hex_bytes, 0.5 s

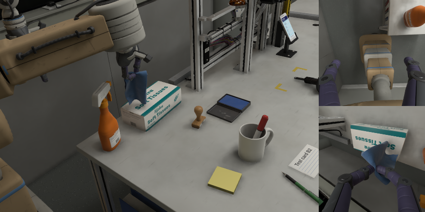R -122 474 934, 8 85 52, -54 47 -69, 0, tips 0 -1 144, 0 15 145. L -443 418 880, 0 100 0, 75 0 -66, 126, tips 0 75 146, 0 -74 147. Camera 693, -5 55 83, 100 9 0

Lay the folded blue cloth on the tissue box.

8457C58F1800800800FFF800800800800800800800801800800800800000800800800800800800
